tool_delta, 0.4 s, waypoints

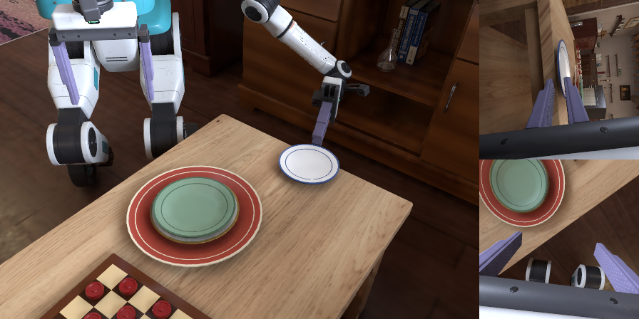R -236 437 697, 0 100 0, -99 0 -11, 128. L 202 669 866, -33 19 -92, -7 -98 -18, 18. Camera 1115, 0 65 76, 100 -1 0

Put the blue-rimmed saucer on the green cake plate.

R500500500 L499507531500500500500
